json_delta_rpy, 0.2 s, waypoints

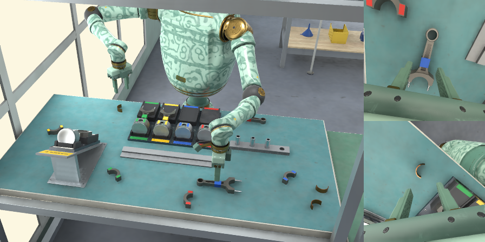R 359 -199 129, -1 1 -100, -98 18 1, 50. L 507 477 69, 1 0 -100, -85 -52 -1, 50. Base. Camera 1541 1127 1152, -64 -51 -57, -63 78 1

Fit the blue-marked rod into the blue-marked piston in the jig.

{"right": {"position": {"x": 0.0, "y": 0.1, "z": 0.0}}, "left": {"position": {"x": -0.6, "y": 0.0, "z": -2.5}, "rotation": {"roll": 0.0, "pitch": 0.0, "yaw": 0.1}, "grip": 0.48}}
